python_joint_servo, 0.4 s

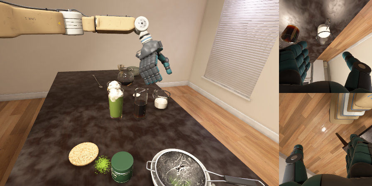R joints 36 111 132 -52 99 140, 291 -335 359, 0 0 -100, 0 100 0, 156, tips 0 -96 181, 43 93 184, 14 93 184, -14 93 184, -43 93 184. L joints 6 89 54 110 -67 -146, 476 791 196, 54 -6 -84, 27 96 11, 121, tips 0 75 181, 43 -72 184, 14 -72 184, -14 -72 184, -43 -72 184. Torso joints 422. Camera 678 74 437, -36 82 -44, 90 43 7
right.servo_j([0.629, 1.936, 2.307, -0.909, 1.725, 2.445])
right.gripper.move(0.156)
right.move_thumb(0.000, -0.096, 0.181)
right.move_index(0.043, 0.093, 0.184)
right.move_middle(0.014, 0.093, 0.184)
right.move_ring(-0.014, 0.093, 0.184)
right.move_little(-0.043, 0.093, 0.184)
left.servo_j([0.103, 1.561, 0.944, 1.922, -1.174, -2.552])
left.gripper.move(0.121)
left.move_thumb(0.000, 0.075, 0.181)
left.move_index(0.043, -0.072, 0.184)
left.move_middle(0.014, -0.072, 0.184)
left.move_ring(-0.014, -0.072, 0.184)
left.move_little(-0.043, -0.072, 0.184)
torso.move(0.422)

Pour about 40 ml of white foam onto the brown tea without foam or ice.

right.servo_j([0.617, 1.958, 2.306, -0.902, 1.707, 2.431])
left.servo_j([0.113, 1.541, 0.936, 1.904, -1.173, -2.559])
left.gripper.move(0.122)
